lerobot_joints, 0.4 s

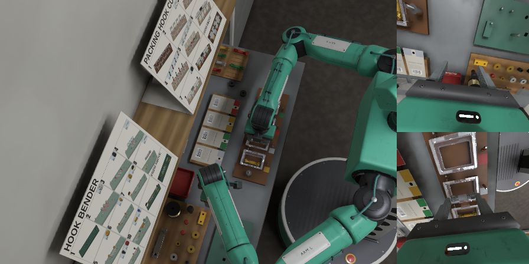R joints 66 21 -83 110 68 -96 -4, 462 -6 53, 0 0 -100, -100 -1 0, 61. L joints 84 54 -91 107 -95 85 -127, 561 282 118, 0 0 -100, -1 100 0, 74. Torso joints 598. Base. Camera 387 742 1755, 17 -38 -91, -95 -31 -4
{"right_j1.pos": 65.9, "right_j2.pos": 20.8, "right_j3.pos": -82.9, "right_j4.pos": 110.2, "right_j5.pos": 68.0, "right_j6.pos": -96.0, "right_j7.pos": -3.8, "right_grip.pos": 56, "left_j1.pos": 83.8, "left_j2.pos": 54.3, "left_j3.pos": -90.6, "left_j4.pos": 106.9, "left_j5.pos": -95.2, "left_j6.pos": 85.4, "left_j7.pos": -126.5, "left_grip.pos": 67, "t1.pos": 598.1, "forward.pos": 0.0, "left.pos": 0.0, "turn_left.pos": 0.0}

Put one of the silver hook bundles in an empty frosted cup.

{"right_j1.pos": 65.7, "right_j2.pos": 20.9, "right_j3.pos": -84.1, "right_j4.pos": 109.6, "right_j5.pos": 67.5, "right_j6.pos": -94.7, "right_j7.pos": -4.0, "right_grip.pos": 53, "left_j1.pos": 83.9, "left_j2.pos": 54.3, "left_j3.pos": -90.6, "left_j4.pos": 106.9, "left_j5.pos": -95.1, "left_j6.pos": 85.5, "left_j7.pos": -126.5, "left_grip.pos": 67, "t1.pos": 597.2, "forward.pos": 0.0, "left.pos": -0.1, "turn_left.pos": 0.0}
